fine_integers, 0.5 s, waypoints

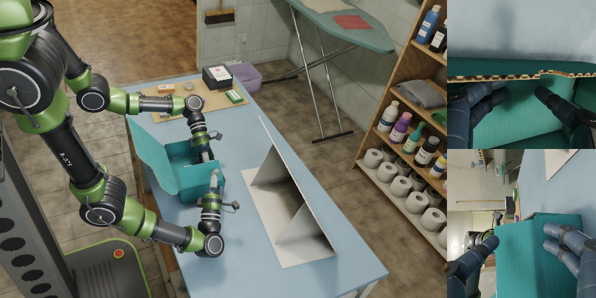R 512 -140 100, 52 83 -21, -2 -23 -97, 55, tips 0 -37 145, 12 36 147, -12 35 146. L 521 -8 27, -1 -34 -94, -7 -94 34, 33, tips 0 25 145, 12 -25 146, -12 -24 146. Base. Camera 142 -864 1025, 34 64 -69, 91 -42 6
51156,-14049,9971,-17573,4044,-4815,5504,0,-3666,14516,1152,3580,14664,-1151,3516,14594,52092,-804,2656,27974,-1053,-8,3281,0,2505,14510,1152,-2526,14646,-1151,-2446,14647,0,0,0

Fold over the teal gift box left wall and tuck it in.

51313,-12017,9414,-22262,2373,-3693,5778,0,-3701,14518,1152,3724,14665,-1151,3735,14681,51878,-508,1495,27922,-1078,-19,5383,0,2533,14516,1151,-4270,15056,-1151,-4650,15050,21,1,0
